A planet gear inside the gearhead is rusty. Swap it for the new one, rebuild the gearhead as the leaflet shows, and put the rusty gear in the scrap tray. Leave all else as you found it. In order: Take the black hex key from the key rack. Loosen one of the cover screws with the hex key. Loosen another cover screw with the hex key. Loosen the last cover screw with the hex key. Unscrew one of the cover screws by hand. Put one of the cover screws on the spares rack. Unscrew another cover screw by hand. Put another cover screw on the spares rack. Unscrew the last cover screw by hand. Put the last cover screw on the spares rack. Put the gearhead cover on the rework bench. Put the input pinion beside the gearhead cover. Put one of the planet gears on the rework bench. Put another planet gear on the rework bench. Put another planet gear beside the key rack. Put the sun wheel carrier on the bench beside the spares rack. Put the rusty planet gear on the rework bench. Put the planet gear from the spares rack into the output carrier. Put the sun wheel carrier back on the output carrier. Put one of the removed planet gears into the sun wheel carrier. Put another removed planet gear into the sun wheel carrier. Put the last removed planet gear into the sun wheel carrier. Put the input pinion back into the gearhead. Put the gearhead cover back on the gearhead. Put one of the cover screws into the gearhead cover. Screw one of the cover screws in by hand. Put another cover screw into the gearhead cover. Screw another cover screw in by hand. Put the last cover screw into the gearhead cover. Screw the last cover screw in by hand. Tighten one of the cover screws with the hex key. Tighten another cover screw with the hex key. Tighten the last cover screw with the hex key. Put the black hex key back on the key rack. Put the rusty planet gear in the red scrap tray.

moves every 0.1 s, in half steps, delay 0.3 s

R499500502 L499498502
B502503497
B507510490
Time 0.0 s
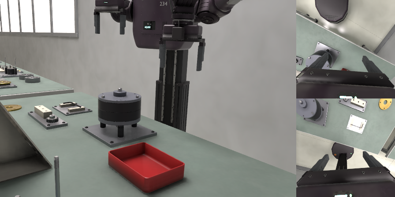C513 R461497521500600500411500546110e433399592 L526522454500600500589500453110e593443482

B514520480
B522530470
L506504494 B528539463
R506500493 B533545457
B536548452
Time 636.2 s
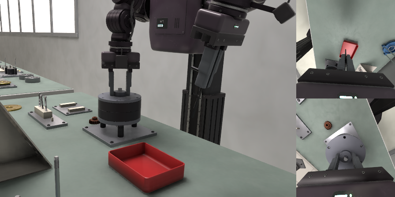C513 R480543445500600500598500520038e446442505 L526521370481597517434500425005e597446405

hold
R500498503
R501492504
R501486504
R500478503
R501472502
R501480502
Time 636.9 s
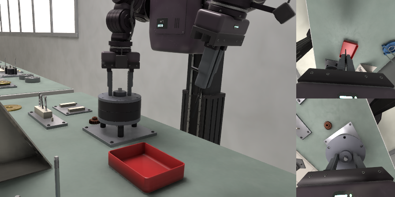C513 R480543446500600500598500520047e446442505 L526521370481597517434500425005e597446405

R501494504
hold
hold
R501480502500500500497
R494464502500500500493
R464474513
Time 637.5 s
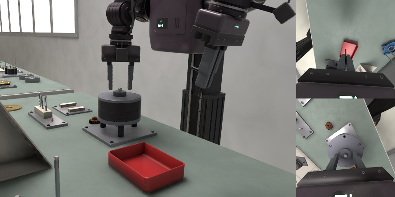C513 R480538445500600500598500520047e446440506 L526521370481597517434500425005e597446405

R434494530500502500489
R416502536
R415500537500500500497
R419500537500500500500
R421500535500500500496
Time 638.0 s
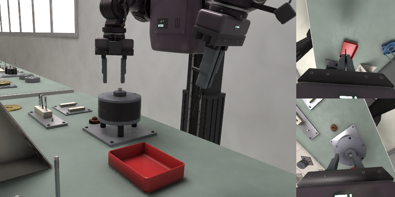C513 R473534448500600500598500519036e443437512 L526521370480597517434500425005e597446405

R419500534
R419500534500502500496
R418502535e486496534
R418504535
R419512534
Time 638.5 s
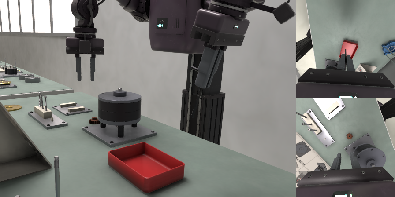C513 R452534456500600500598500519029e434436525 L526521370481597517434500425005e597446405

R422524534
R425530534
R428532532500500503503e481534518
R443530528
R462528520
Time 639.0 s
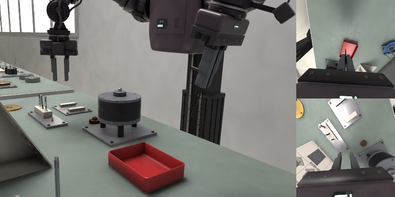C513 R427538465501600500598499518025e429437535 L526521370481597517434500425005e597446405

R482526512500500500500
R497524505500500500495e493528495
R501520502
R501514502e495522497
R500506503498500501505
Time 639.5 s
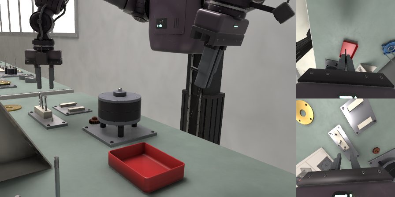C513 R414545471500600500598500518028e426444538 L526521370481597517434500425005e597447405

hold
R501498504500500500500
hold
hold
hold
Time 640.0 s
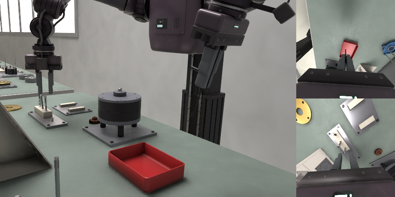C513 R413549471500600500598500518023e424448539 L526521370481597517434500425005e597447405

hold
R501500504499500498503
R499504506495500497500
R498506507493500495497
R496508508495500497500
R496508508495500497500
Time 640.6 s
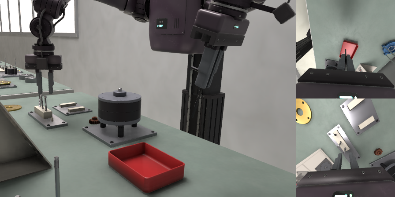C513 R413549471500600500598500518023e424448539 L526521370481597517434500425005e597447405

R496508508495500497493
R498508504
R500508503
R501508502
R501508502
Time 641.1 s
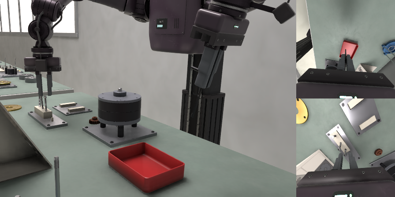C513 R412552472504600495598497519019e423450543 L526521370481597517434500425005e597447405

hold
hold
R501498504499500498481
hold
hold
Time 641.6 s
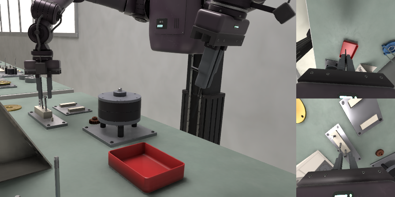C513 R412554472504600494598497518019e423451543 L526521370481597517434500425005e597447405

R500500503
hold
hold
hold
hold
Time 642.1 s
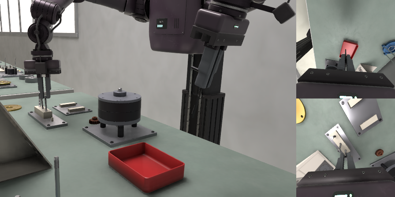C513 R412554472505600494598496518009e423451543 L526521370481597517434500425005e597447405

R501498502501500502500
R503496500504500505500
R503490500505500506500
R504486499508500507500
R504484499507500505500
R501480502504500502500
R501474502
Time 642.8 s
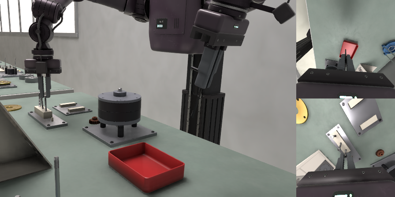C513 R413553472502600497598499518009e423451541 L526521370481597517434500425005e597447405

R502470503
R508464501500496500500
R513454494500492500500
R525440483500488500500
R534430475500484500500
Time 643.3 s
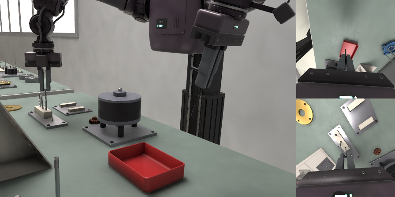C513 R413546471500600500598500519009e424447539 L526521370481597517434500425005e597447405

R542432472500480500500
R547442470500476500500
R552458469500472500500
R558468467500468500500
R558474464500466500500
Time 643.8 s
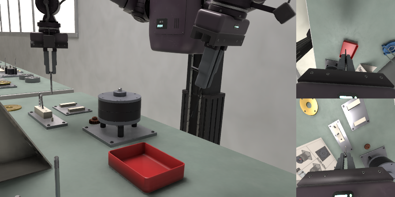C513 R421531465500600500595500531009e428439537 L526521370481597517434500425005e597447405

R558474464500466500500
R558476464500466500500e532478457
R558478464499466498500
R558484467499468498500
R559492468500468500500
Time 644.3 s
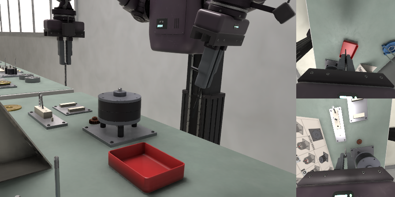C513 R438521454499600500579500561009e434433528 L526521370481597517434500425005e597447405

R559498468500466500500
R557502469500466500500
R557502469500466500500
R557500469499468498500
R554502472499470498500
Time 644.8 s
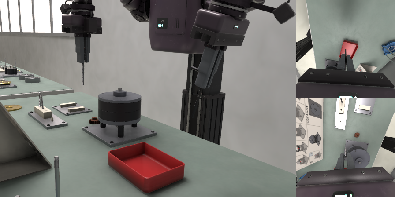C513 R452519445500600500559500581009e443429518 L526521370481597517434500425005e597446405

R548504477498472501500
R530512486498482501500
R510518497
R498516504
R498512507
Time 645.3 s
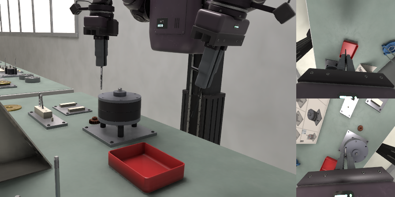C513 R468520436499600500530500595009e451429508 L526521370481597517434500425005e597446405

hold
R502500503
hold
hold
hold
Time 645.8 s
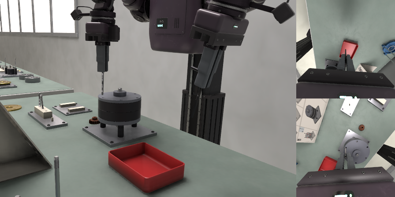C513 R469524436500600500530500595009e451431507 L526521370481597517434500425005e597446405

R499500506
R503502507
R503504507
R501506504
R501506504
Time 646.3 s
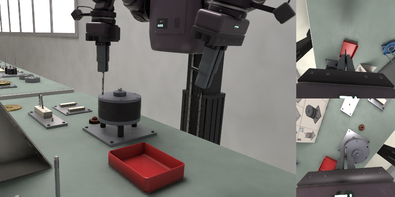C513 R469524436500600500530500595009e451431507 L526521370481597517434500425005e597446405

R501504504
R501502504
R500502503
R500504503
R501504504
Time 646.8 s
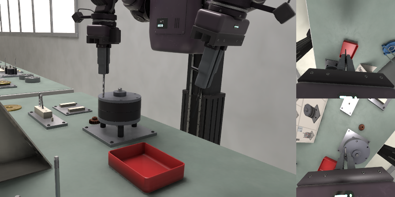C513 R469526436500600500530500595009e451432507 L526521370481597517434500425005e597446405

R501504504
hold
R501502504
R502502503
R500502503
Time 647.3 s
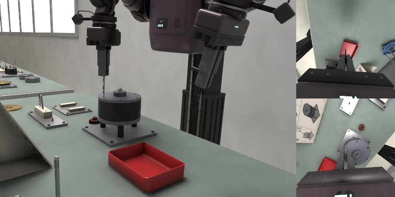C513 R469527436500600500530500595009e451432507 L526521370481597517434500425005e597446405

R500500503
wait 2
R501500504
R501504504
R500510503
R500512503
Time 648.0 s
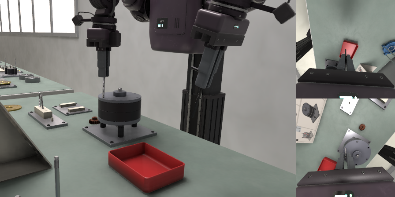C513 R469528436500600500530500595009e451433506 L526521370481597517434500425005e597446405

R500510503
R501510504
R501510504
R501510504
R501510504
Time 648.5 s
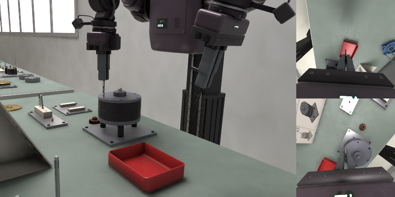C513 R469530436500600500530500595009e450434506 L526521370481597517434500425005e597446405

R501510504
R500510503
R500510503
R500510503
R501510504
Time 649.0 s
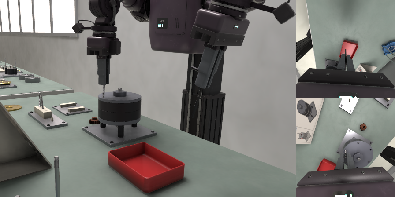C513 R469534436500600500530500595009e450436505 L526521370481597517434500425005e597446405

R501508504
R500508503
R501510502
R501510502
R501510504
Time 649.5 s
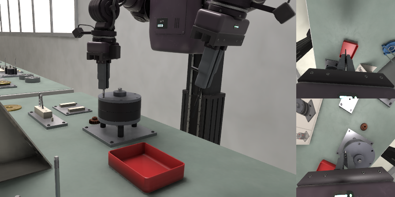C513 R469537436500600500530500595009e450438504 L526521370481597517434500425005e597446405

R501510504
R500510503
R500510503
R500508503
R501504504
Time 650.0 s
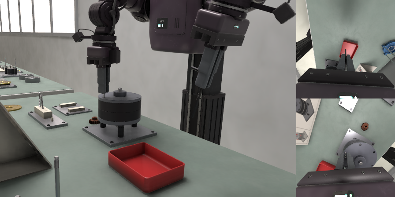C513 R469539436500600500530500595009e450439503 L526521370481597517434500425005e597446405

R501502504
R501502504
hold
R501502504
hold
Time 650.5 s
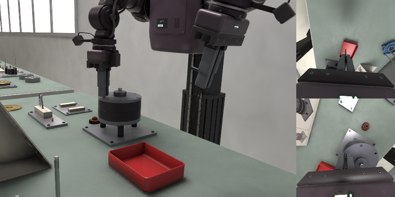C513 R469542436500600500530501595009e450441503 L526521370481597517434500425005e597446405

R501498504
hold
hold
hold
hold
hold
R501498504500500500515
R502498503500500500507
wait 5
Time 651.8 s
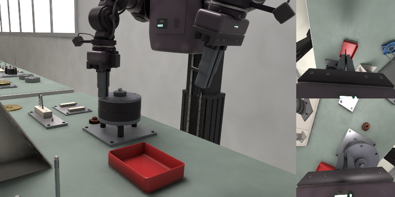C513 R469542436499600500530501595009e450441503 L526521370481597517434500425005e597446405

R501498504
hold
hold
R498496504500500500495
hold
R500498503500500500497
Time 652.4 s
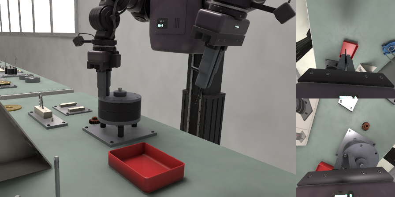C513 R469542436499600500530500596016e450441503 L526521370480597517434500425005e597446405

hold
R501498504500500500497
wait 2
R501498504500504500500
R501500504500518500500
R501500504500536500500
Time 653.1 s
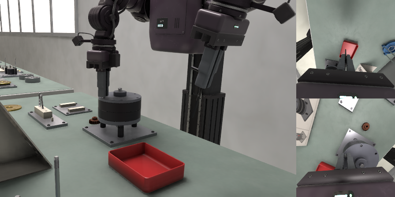C513 R469542436500600500530500595009e450441503 L526521370481597517434500425005e597446405

R501502504500560500500
R501502504500580500500
R501500504499590498500
R501500504499592498500
R501500504500592500500
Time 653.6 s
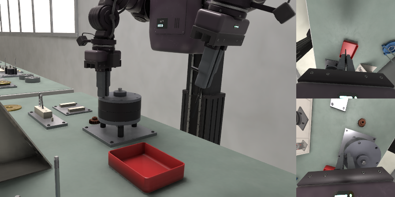C513 R469542436499600500555500584009e448443503 L526521370481597517434500425005e597446405

R501500504500592500500
R502500506500592500500
R502500506500592500500
R502500506499592498500
R502500506499592498500
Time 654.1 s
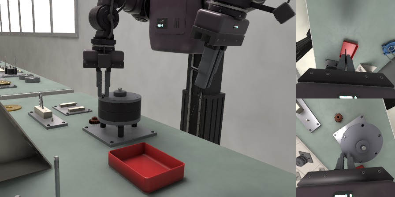C513 R469542436499600500599501513009e445450503 L526521370481597517434500425005e597446405

R502500506500590500500
R502500506500590500500
R504500505500592500500
R502500503500592497500
R502500503500590497500
